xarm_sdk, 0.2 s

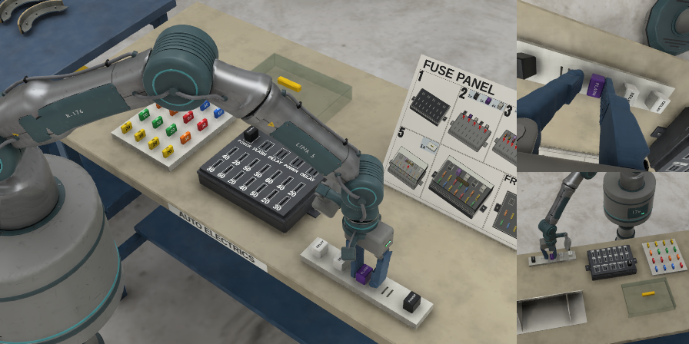R 290 -613 38, -1 1 -100, 18 98 0, 32. Base. Camera -552 -984 1221, 59 41 -70, 50 -86 -8
arm.set_servo_cartesian([289.8, -613.2, 37.6, 179.8, -0.4, 169.6])
arm.set_gripper_position(301)
base.move(0.0, 0.0, 0.0)

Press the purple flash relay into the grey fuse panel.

arm.set_servo_cartesian([289.7, -613.5, 37.7, 179.9, -0.3, 169.6])
